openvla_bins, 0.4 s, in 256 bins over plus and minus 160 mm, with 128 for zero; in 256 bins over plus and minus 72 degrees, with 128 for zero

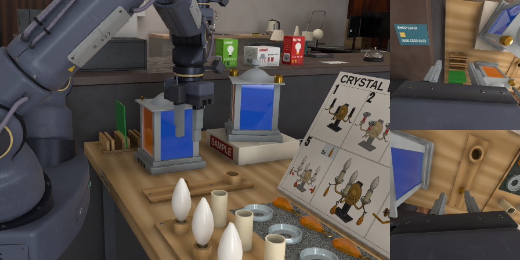R -15 8 967, -2 97 26, 72 19 -67, 42. L 10 -251 1337, -2 97 26, 40 24 -88, 60. Base. Camera 382, 2 -97 -26

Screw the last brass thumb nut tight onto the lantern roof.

123 171 114 129 75 113 97 128 128 128 128 128 128 139 128 128 128
